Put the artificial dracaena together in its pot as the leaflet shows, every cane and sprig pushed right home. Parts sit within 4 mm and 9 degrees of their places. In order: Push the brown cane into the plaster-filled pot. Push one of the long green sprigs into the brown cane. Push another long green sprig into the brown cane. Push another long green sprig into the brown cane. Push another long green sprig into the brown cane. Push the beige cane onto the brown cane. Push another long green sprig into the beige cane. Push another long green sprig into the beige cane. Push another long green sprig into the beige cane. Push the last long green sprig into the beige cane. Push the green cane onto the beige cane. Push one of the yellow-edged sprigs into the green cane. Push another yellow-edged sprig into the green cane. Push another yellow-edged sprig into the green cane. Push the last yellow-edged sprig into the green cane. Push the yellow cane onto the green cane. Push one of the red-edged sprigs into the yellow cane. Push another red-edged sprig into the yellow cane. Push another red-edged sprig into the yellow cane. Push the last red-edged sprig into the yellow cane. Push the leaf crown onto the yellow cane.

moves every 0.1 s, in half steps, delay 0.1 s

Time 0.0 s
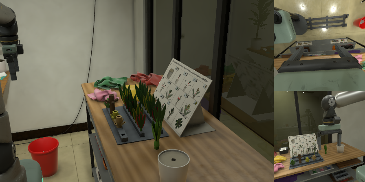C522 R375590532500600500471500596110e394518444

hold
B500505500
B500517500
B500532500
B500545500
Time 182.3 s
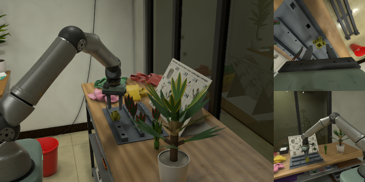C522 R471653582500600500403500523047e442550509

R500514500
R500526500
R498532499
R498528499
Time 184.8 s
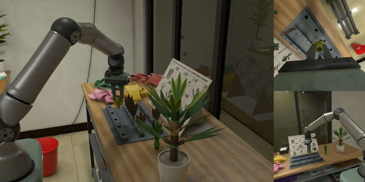C522 R477634573501600499404501528026e438541499

R535422439497508501500
R536424437497508501500
R539424435500508500500
R538426432500508500500
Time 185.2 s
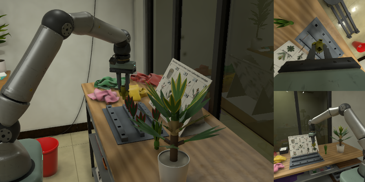C522 R484616559500600498406501534026e435533489

R539430430500508500500
R538432427500508500500
R539434426500508500500
R539438426500510500500
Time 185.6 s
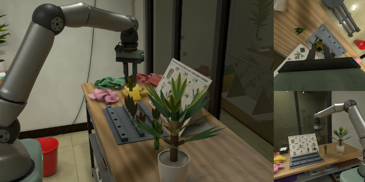C522 R493600544500600499408501540026e431528479

R541440422500510500500
R540440419500510500500
R540446419498510499500
R542450416498510499500
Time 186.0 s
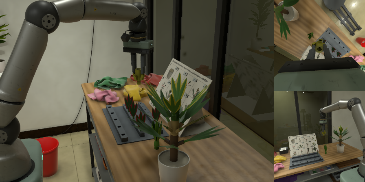C522 R502587527500600499411501546026e429526473

R543454414500510500500
R544458412500512500500
R544464410500512500500
R543468410500512500500
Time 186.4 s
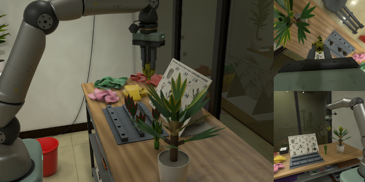C522 R512576507500600499416501554026e431525468

R544476408500512500500
R544486406500512500500
R543498403500514500500
R542510407500514500500
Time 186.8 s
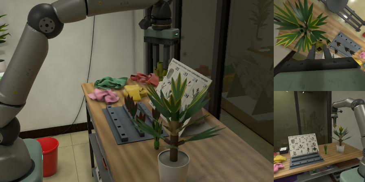C522 R521571487500600499421500561026e436528462

R538528418500512500500e527516469
R530542435500510500500
R518546460500508500500
R507540486
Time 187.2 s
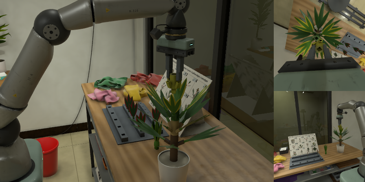C522 R530576469500600500427500568026e441531456

R502528496500502500500
R499514497
R500506500
hold
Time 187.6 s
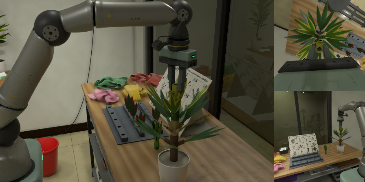C522 R531583467500600500429500570026e441531455

hold
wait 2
R498504499
R498508499
R500510500
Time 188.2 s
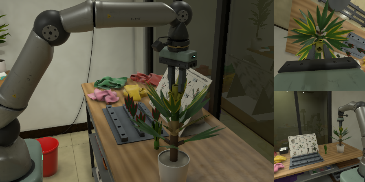C522 R530583467500600500428500570026e441531455

R500510500
R500510500
R500508500
R500508500
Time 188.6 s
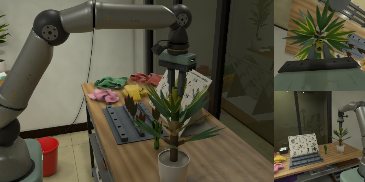C522 R530586467500600500428500570026e441531455

R500508500
R500508500
R500510500
R500510500
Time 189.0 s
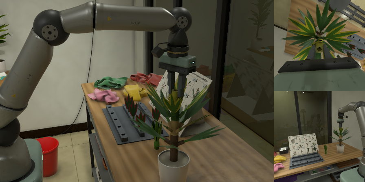C522 R530588467500600500428500570026e441531455

R500508500
R500508500
R500506500
R500506500
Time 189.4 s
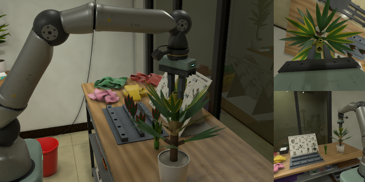C522 R530589467500600500428500570026e441531455

R500506500500500500500
hold
hold
R502504501500500500515
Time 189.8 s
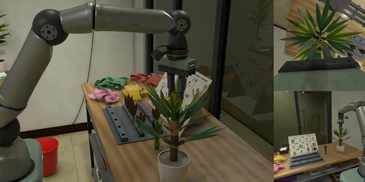C522 R530589467500600500428500570026e440530455

R502500501500500500514
hold
hold
hold
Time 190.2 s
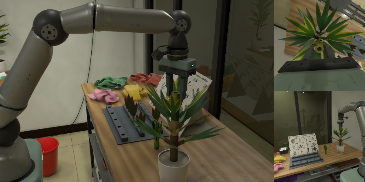C522 R531590467500600500429500570040e441531455

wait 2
R500490500
R500478500
R498466499
R498458504
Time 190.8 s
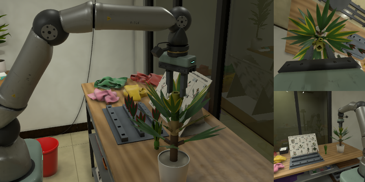C522 R530586467500600500428500570040e441530455

R492462516500502500500
R486472533501506498500
R478486558503510495500
R471502577503512495500
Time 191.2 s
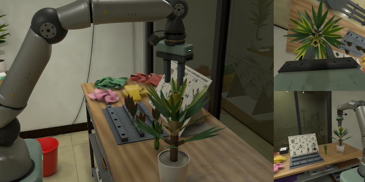C522 R528579472502600501431501572040e439529457

R467518589503512495500
R468528591504512496480
R468536591504514496500
R470544588505512494500
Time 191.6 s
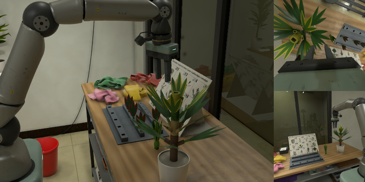C522 R521583492506600503438501579021e432526462

R471552586505512494500
R472554584504512496500
R473558581504510496500
R473562578504510496500
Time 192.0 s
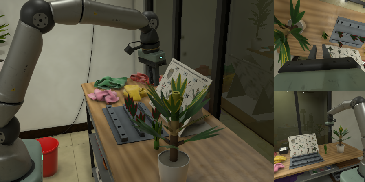C522 R515595511510599505446501584020e428524467

R473566573504510496500
R473568572504510496500
R474572570504510496500
R473574567504510496500
